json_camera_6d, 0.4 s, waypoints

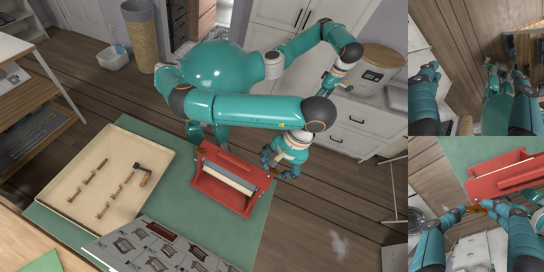R 206 95 568, -5 59 81, -69 -61 40, 31, tips 0 -25 146, 12 17 145, -12 28 147. L 524 -165 892, -5 58 81, -76 50 -41, 126, tips 0 75 145, 12 -74 147, -12 -74 147. Base. Camera 782, 5 -58 -81
{"right": {"position": [0.206, 0.095, 0.568], "rotation": [-0.726, 0.535, -0.431, -0.686, -0.608, 0.400], "gripper": 0.031, "thumb": [0.000, -0.025, 0.146], "index": [0.012, 0.017, 0.145], "middle": [-0.012, 0.028, 0.147]}, "left": {"position": [0.524, -0.165, 0.892], "rotation": [0.645, 0.638, -0.420, -0.762, 0.502, -0.409], "gripper": 0.126, "thumb": [0.000, 0.075, 0.145], "index": [0.012, -0.074, 0.147], "middle": [-0.012, -0.074, 0.147]}, "base": [0.000, 0.000, 0.000]}

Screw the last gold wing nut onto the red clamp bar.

{"right": {"position": [0.206, 0.097, 0.570], "rotation": [-0.728, 0.534, -0.430, -0.684, -0.610, 0.399], "gripper": 0.016, "thumb": [0.000, -0.018, 0.144], "index": [0.012, 0.017, 0.145], "middle": [-0.012, 0.015, 0.144]}, "left": {"position": [0.524, -0.165, 0.891], "rotation": [0.646, 0.638, -0.420, -0.762, 0.501, -0.410], "gripper": 0.126, "thumb": [0.000, 0.075, 0.145], "index": [0.012, -0.074, 0.147], "middle": [-0.012, -0.074, 0.147]}, "base": [0.000, 0.000, 0.000]}
